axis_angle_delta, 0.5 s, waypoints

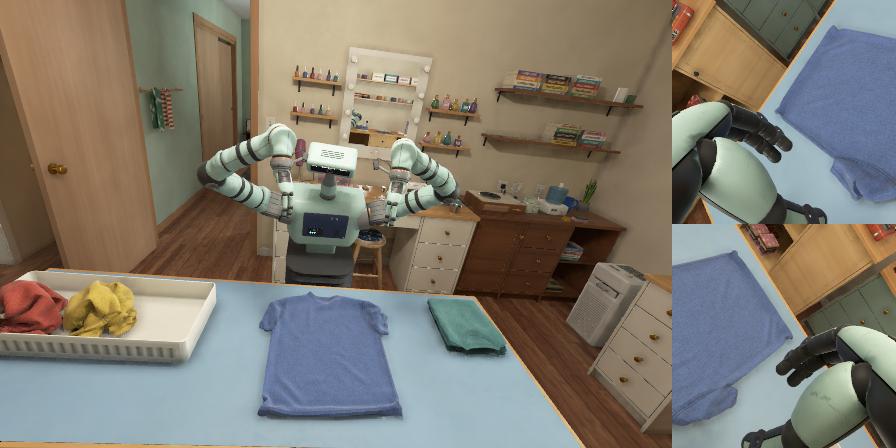R 453 -151 1172, -20 -4 -98, 96 20 -21, 52, tips 12 7 104, 18 72 105, 3 72 105. L 454 168 1169, -21 4 -98, -96 20 21, 52, tips 12 -7 105, 18 -72 105, 3 -72 105. Base. Camera 1305 -98 1514, -91 11 -41, 7 99 11

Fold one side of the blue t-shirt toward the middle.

right position: 0.6 0.0 -0.2; rotation: 0.67 -0.72 -0.16 0.3; gripper: 5.3; thumb: 0.0 0.0 0.0; index: 0.0 0.0 0.0; middle: 0.0 0.0 0.0
left position: 0.6 0.0 -0.2; rotation: 0.91 0.07 -0.42 0.2; gripper: 5.2; thumb: 0.0 0.0 0.0; index: 0.0 0.0 0.0; middle: 0.0 0.0 0.0
base: 7.2 0.0 0.0
